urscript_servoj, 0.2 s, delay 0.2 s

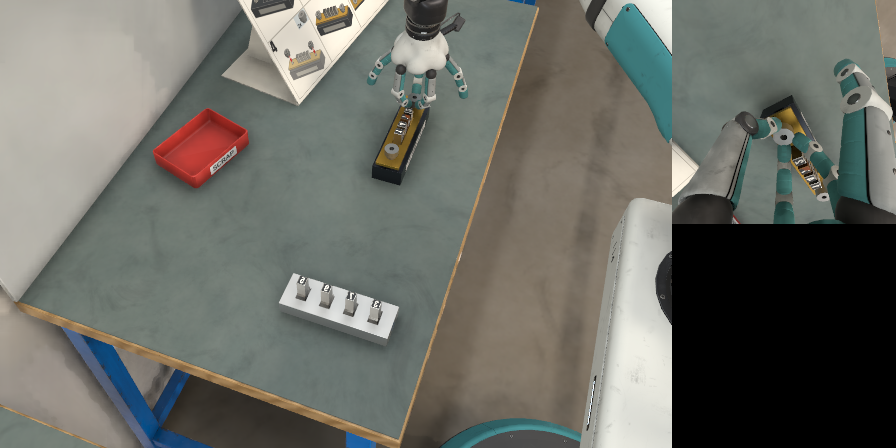R joints 49 71 60 0 49 -146, 504 -512 920, -1 0 -100, -13 99 0, 21, tips 0 -18 147, 89 -29 145, 11 14 146, -11 15 147, -89 -29 145. Torso joints 863. Base. Camera 305 443 1783, 21 -57 -80, -94 -35 0
servoj([0.8558, 1.2380, 1.0488, -0.0048, 0.8574, -2.5535])
rq_move(222)
set_thumb([0.000, -0.018, 0.147])
set_index([0.089, -0.029, 0.145])
set_middle([0.011, 0.014, 0.146])
set_ring([-0.011, 0.015, 0.147])
set_little([-0.089, -0.029, 0.145])
set_torso([0.863])
set_base([0.000, 0.000, 0.0000])

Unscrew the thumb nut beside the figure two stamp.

servoj([0.8565, 1.2389, 1.0484, -0.0044, 0.8567, -2.6003])
rq_move(218)
set_thumb([0.000, -0.020, 0.147])
set_middle([0.012, 0.016, 0.147])
set_ring([-0.012, 0.016, 0.148])
set_base([0.000, 0.000, 0.0006])
